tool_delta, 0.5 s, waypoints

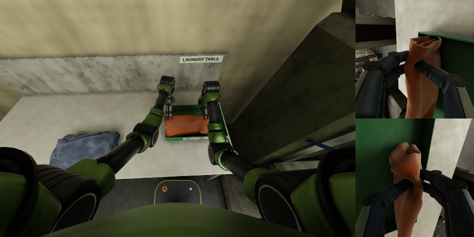R 188 690 456, 11 90 -42, 24 -43 -87, 7, tips 0 -11 143, 12 13 146, -12 13 146. L -61 691 451, 0 68 -73, 0 73 68, 5, tips 0 8 142, 12 -14 147, -12 -13 146. Base. Head 0 57. Camera 862, 0 84 54, 100 0 0

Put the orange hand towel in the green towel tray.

R520415541511500502493t500513494i500488495m500488495 L499594506469501501495t500488495i500514494m500513495 B500500500 E501500
